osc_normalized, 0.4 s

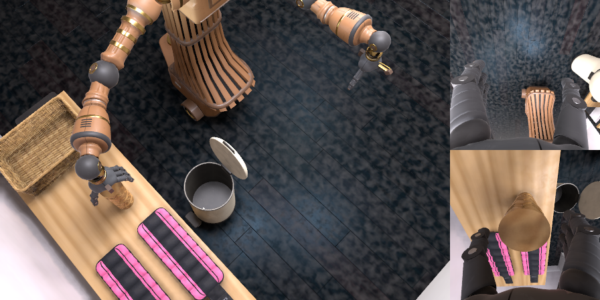R 401 -810 912, 0 0 -100, 0 100 0, 126, tips 0 -73 145, 23 71 146, 0 72 146, -23 71 146. L 698 236 790, 0 0 -100, 0 -100 0, 126, tips 0 76 145, 23 -74 147, 0 -74 147, -23 -74 147. Camera 1010 -748 2325, -29 21 -93, 69 72 -4

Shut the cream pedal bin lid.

[0.134, 0.191, 0.286, 0.000, 0.000, 0.001, -1.00, 0.000, 0.000, 0.000, 0.000, 0.000, 0.000, 0.000, 0.000, 0.000, 0.000, 0.000, 0.000, -0.003, 0.004, 0.000, 0.000, 0.000, 0.001, -1.00, 0.000, 0.000, 0.000, 0.000, 0.000, 0.000, 0.000, 0.000, 0.000, 0.000, 0.000, 0.000]
